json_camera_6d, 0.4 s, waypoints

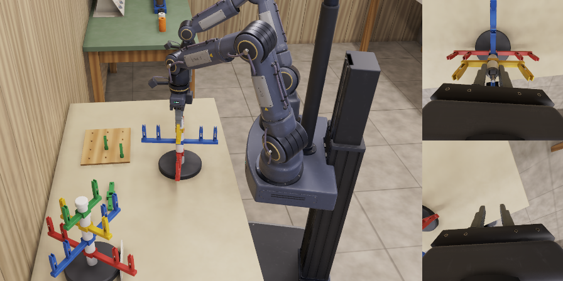R -99 -248 1907, -3 81 58, 28 -55 78, 33. L -110 -69 1571, -4 81 58, 8 -58 81, 26. Base. Camera 1071, 3 -81 -59
{"right": {"position": [-0.099, -0.248, 1.907], "rotation": [-0.958, -0.191, 0.213, 0.284, -0.552, 0.784], "gripper": 0.033}, "left": {"position": [-0.110, -0.069, 1.571], "rotation": [-0.996, -0.078, 0.048, 0.085, -0.580, 0.810], "gripper": 0.026}, "base": [0.000, 0.000, 0.000]}

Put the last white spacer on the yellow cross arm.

{"right": {"position": [-0.099, -0.248, 1.907], "rotation": [-0.958, -0.191, 0.213, 0.284, -0.552, 0.784], "gripper": 0.033}, "left": {"position": [-0.110, -0.071, 1.571], "rotation": [-0.996, -0.081, 0.045, 0.084, -0.580, 0.810], "gripper": 0.050}, "base": [0.000, 0.000, 0.000]}
